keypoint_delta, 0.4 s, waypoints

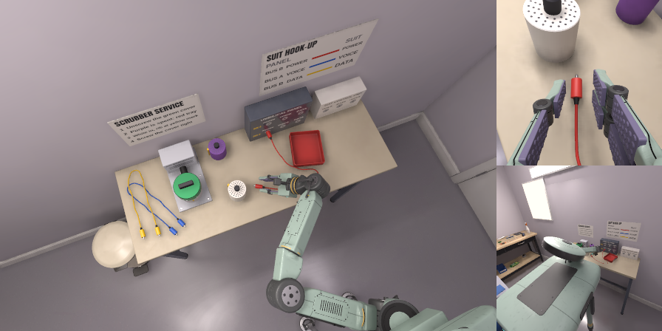R 72 1207 314, -68 70 20, 15 -14 98, 33. Base. Camera 1268, 0 95 31, 100 0 0

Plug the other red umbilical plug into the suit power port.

R493535502500501500500501500 B500500500
